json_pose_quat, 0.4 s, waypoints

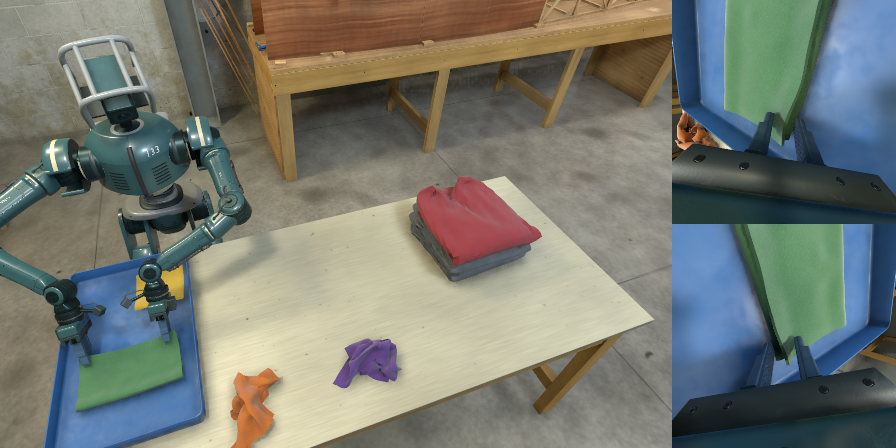R 550 -242 835, 53 3 -84, 84 -1 53, 29. L 551 -18 837, 53 -4 -84, -84 1 -54, 29. Base. Camera 1325 255 1938, -67 23 -70, 33 94 0
{"right": {"position": [0.550, -0.242, 0.835], "rotation": [0.185, 0.679, 0.679, 0.209], "gripper": 0.029}, "left": {"position": [0.551, -0.018, 0.837], "rotation": [0.184, -0.672, 0.686, -0.210], "gripper": 0.029}, "base": [0.000, 0.000, 0.000]}

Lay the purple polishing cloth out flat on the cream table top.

{"right": {"position": [0.526, -0.242, 0.866], "rotation": [0.184, 0.680, 0.679, 0.208], "gripper": 0.026}, "left": {"position": [0.528, -0.017, 0.867], "rotation": [0.182, -0.672, 0.687, -0.206], "gripper": 0.026}}
